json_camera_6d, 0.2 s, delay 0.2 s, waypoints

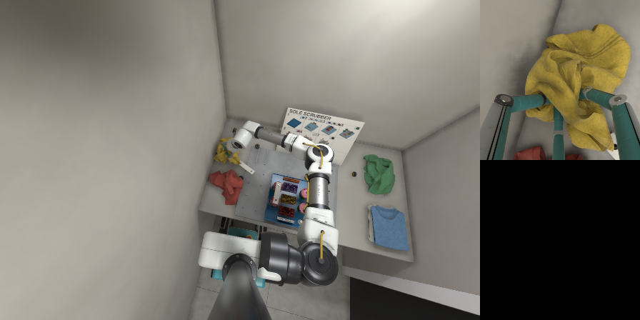R -81 -60 1196, -31 13 94, 83 52 20, 7, tips 0 -4 198, 11 9 199, -12 4 198. Base. Camera 1915, 0 -40 -92
{"arm": {"position": [-0.081, -0.060, 1.196], "rotation": [0.461, -0.844, 0.274, 0.830, 0.520, 0.203], "gripper": 0.007, "thumb": [0.000, -0.004, 0.198], "index": [0.011, 0.009, 0.199], "middle": [-0.012, 0.004, 0.198]}, "base": [0.000, 0.000, 0.000]}

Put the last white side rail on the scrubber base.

{"arm": {"position": [-0.087, -0.056, 1.204], "rotation": [0.504, -0.815, 0.285, 0.783, 0.571, 0.247], "gripper": 0.000, "thumb": [0.000, 0.006, 0.194], "index": [-0.005, -0.003, 0.192], "middle": [0.007, -0.004, 0.190]}, "base": [0.000, 0.001, 0.001]}
